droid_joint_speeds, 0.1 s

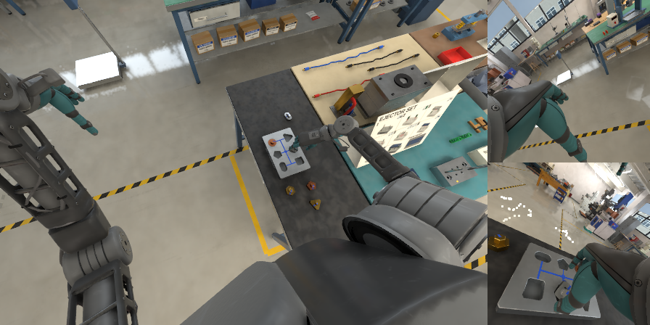R joints -40 39 27 105 90 -65 -81, 296 -436 97, 8 8 -99, 56 82 11, 50, tips 15 2 125, 15 91 125, 6 43 74, -10 40 66. L joints 56 8 -19 92 14 -107 20, 642 154 478, 0 0 -100, -100 0 0, 96, tips 15 12 123, 21 -106 124, 4 -106 125, -13 -107 122. Torso joints 548. Base. Camera 202 -31 834, 25 -18 -95, -59 -81 0

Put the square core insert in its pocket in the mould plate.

[-0.09, -0.30, 0.15, 0.07, -0.01, 0.26, 0.24, 0.56, 0.000, 0.022, 0.001, 0.000, -0.030, 0.001, 0.000, 0.000, 0.000, 0.000, 0.000, 0.000, 0.00, 0.00, 0.00, 0.00, 0.00, 0.00, 0.00, 0.00, 0.000, 0.000, 0.000, 0.000, 0.000, 0.000, 0.000, 0.000, 0.000, 0.000, 0.000, 0.000, 0.000, 0.000, 0.000, 0.00]
